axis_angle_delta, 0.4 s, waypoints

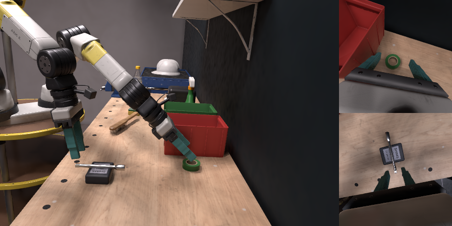R 684 -68 87, 12 12 -99, 71 -71 0, 40. L 868 232 70, 45 54 -71, 77 -64 0, 95. Camera 1336 -398 431, -64 71 -29, 73 68 7

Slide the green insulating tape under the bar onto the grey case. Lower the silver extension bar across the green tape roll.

right position: 0.3 0.4 -5.1
left position: 0.7 1.8 -4.8
